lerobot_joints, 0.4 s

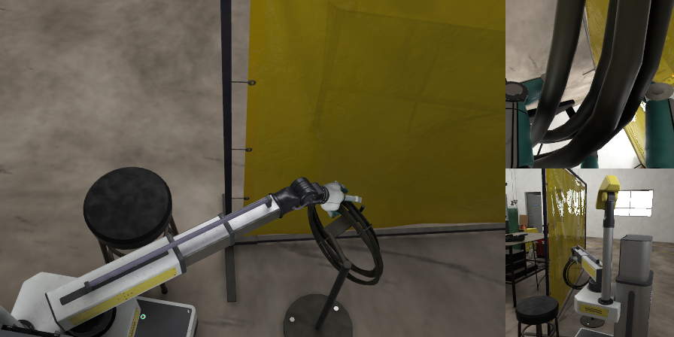R joints 52 143 143 -11 -42 -12, 587 -733 718, 36 -66 -66, 68 -30 67, 58, tips 0 -41 147, 31 18 147, -29 17 147. Torso joints 400. Camera -366 -501 2379, 52 6 -85, 16 -99 3
{"j1.pos": 51.8, "j2.pos": 143.1, "j3.pos": 143.1, "j4.pos": -11.0, "j5.pos": -42.2, "j6.pos": -12.3, "grip.pos": 41, "thumb_x.pos": 0.0, "thumb_y.pos": -41.2, "thumb_z.pos": 147.1, "index_x.pos": 30.9, "index_y.pos": 18.2, "index_z.pos": 147.2, "middle_x.pos": -29.3, "middle_y.pos": 17.1, "middle_z.pos": 147.2, "t1.pos": 399.9}

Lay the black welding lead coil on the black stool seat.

{"j1.pos": 51.8, "j2.pos": 143.1, "j3.pos": 143.1, "j4.pos": -10.9, "j5.pos": -42.3, "j6.pos": -12.4, "grip.pos": 0, "thumb_x.pos": 0.0, "thumb_y.pos": -17.2, "thumb_z.pos": 138.5, "index_x.pos": -3.4, "index_y.pos": -1.7, "index_z.pos": 128.6, "middle_x.pos": 3.4, "middle_y.pos": -1.5, "middle_z.pos": 128.6, "t1.pos": 399.8}
